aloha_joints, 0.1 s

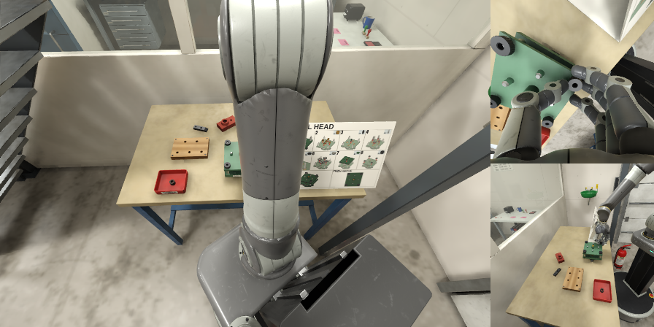R joints 11 10 -25 136 -3 41 134, 358 -203 124, 0 0 -100, -99 10 0, 21, tips 0 -18 175, 30 7 174, 0 26 180, -30 6 174. Torso joints 817. Base. Head -36 55. Camera 0 115 795, 46 -34 -82, -59 -81 0
[0.194, 0.172, -0.429, 2.368, -0.061, 0.719, 2.337, 0.14, 0.000, -0.018, 0.175, 0.030, 0.007, 0.174, 0.000, 0.026, 0.180, -0.030, 0.006, 0.174, 0.817, 0.000, 0.000, 0.000, -0.630, 0.960]

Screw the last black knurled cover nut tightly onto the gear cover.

[0.154, 0.171, -0.481, 2.374, -0.048, 0.718, 2.603, 0.04, 0.000, -0.005, 0.170, 0.030, 0.009, 0.175, 0.000, 0.004, 0.172, -0.030, 0.008, 0.175, 0.817, 0.000, 0.000, 0.000, -0.629, 0.960]
